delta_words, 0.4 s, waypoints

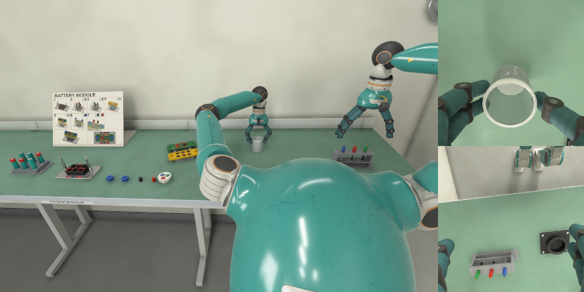R 445 374 667, 0 100 0, -99 0 15, 126, tips 0 -75 146, 12 74 147, -12 74 147. L 162 584 1019, 0 100 0, 99 0 -15, 47, tips 0 33 145, 12 -32 146, -12 -32 146. Camera 645, -3 51 86, 100 5 0

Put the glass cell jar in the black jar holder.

R right 0 L up 2 close 17t500482496i500515497m500515497
